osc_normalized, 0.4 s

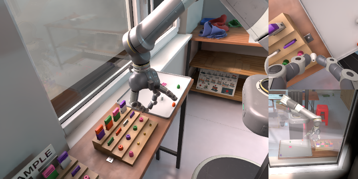R 509 179 83, -3 -5 -100, -61 -79 6, 10, tips 0 -17 176, 30 118 163, 0 16 178, -30 118 163. Camera 271 692 552, 40 -72 -56, -90 -44 -8

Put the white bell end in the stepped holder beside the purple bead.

[-0.100, 0.437, 0.012, 0.007, 0.004, 0.388, 1.00, 0.000, 0.000, 0.000, 0.000, 0.000, 0.000, 0.000, 0.000, 0.000, 0.000, 0.000, 0.000]
